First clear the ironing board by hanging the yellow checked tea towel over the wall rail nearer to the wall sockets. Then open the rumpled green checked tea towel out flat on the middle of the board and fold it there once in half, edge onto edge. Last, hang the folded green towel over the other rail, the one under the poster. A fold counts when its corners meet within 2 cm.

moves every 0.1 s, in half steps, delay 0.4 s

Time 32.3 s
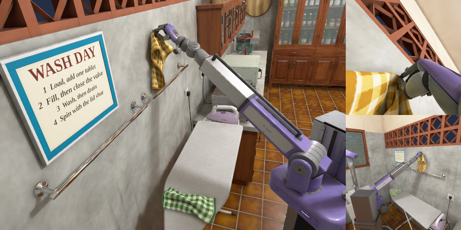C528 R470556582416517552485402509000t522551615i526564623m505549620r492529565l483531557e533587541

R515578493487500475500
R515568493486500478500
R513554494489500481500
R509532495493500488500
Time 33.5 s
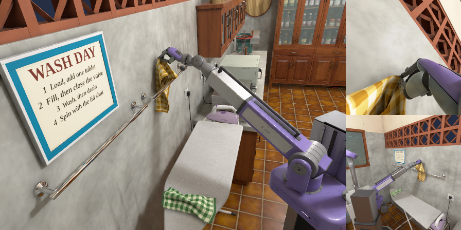C528 R474587580425547546460412525000t522551615i526564623m505549620r492529565l483531557e540600537

hold
hold
hold
R502498499
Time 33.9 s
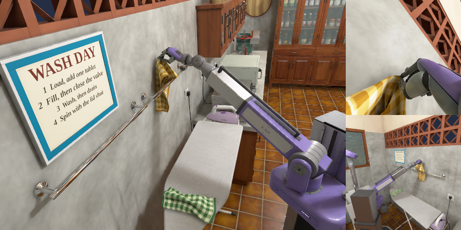C528 R474587580425547546460412525000t522551615i526564623m505549620r492529565l483531557e540600537

hold
hold
R515510493498500494500
R530522486493500488500
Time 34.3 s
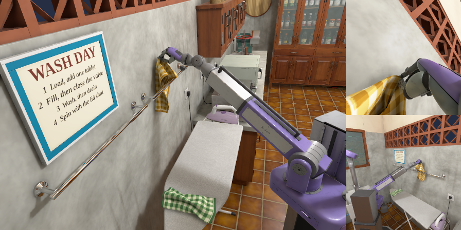C528 R474587580425547546460412525000t522551615i526564623m505549620r492529565l483531557e540600537

R543532480490500485500
R546536480489500483500
R549538480490500482500
R547540481490500482500
